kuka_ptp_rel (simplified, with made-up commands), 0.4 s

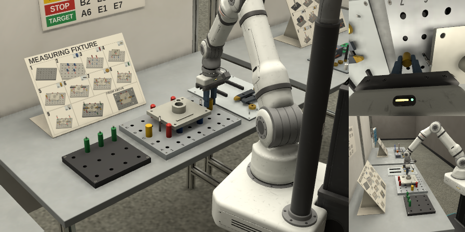R joints 39 37 104 0 39 -24, 478 -331 52, 0 1 -100, 26 97 1, 23. Torso joints 535. Camera -390 1185 949, 49 -72 -48, -83 -56 0

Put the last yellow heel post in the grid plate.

PTP_REL {A1 -0.03, A2 0.24, A3 -0.02, A4 -0.13, A5 -0.27, A6 0.14}
GRIP(36.1)
